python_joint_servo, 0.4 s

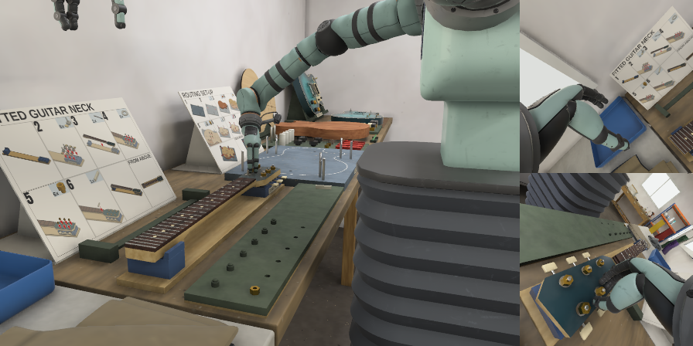R joints 73 50 -116 47 -38 80 31, 485 -327 58, 1 0 -100, -28 96 0, 21, tips 13 22 104, 20 56 106, 5 56 105. L joints 78 76 -55 110 102 -94 82, 502 254 389, 0 0 -100, -100 0 0, 70, tips 12 2 105, 18 -80 105, 3 -81 105. Torso joints 383. Base. Camera 77 774 329, 32 -92 -24, -94 -33 0
right.servo_j([1.274, 0.864, -2.033, 0.823, -0.662, 1.398, 0.535])
right.gripper.move(0.021)
right.move_thumb(0.013, 0.022, 0.104)
right.move_index(0.020, 0.056, 0.106)
right.move_middle(0.005, 0.056, 0.105)
left.servo_j([1.362, 1.321, -0.954, 1.922, 1.772, -1.645, 1.429])
left.gripper.move(0.070)
left.move_thumb(0.012, 0.002, 0.105)
left.move_index(0.018, -0.080, 0.105)
left.move_middle(0.003, -0.081, 0.105)
torso.move(0.383)
base.move(0.000, 0.000, 0.000)

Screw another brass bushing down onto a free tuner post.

right.servo_j([1.259, 0.689, -2.094, 0.533, -0.845, 1.758, 0.137])
right.move_thumb(0.012, 0.023, 0.104)
right.move_index(0.020, 0.057, 0.106)
right.move_middle(0.005, 0.056, 0.106)
left.servo_j([1.363, 1.323, -0.954, 1.925, 1.774, -1.645, 1.431])
left.move_index(0.017, -0.080, 0.105)
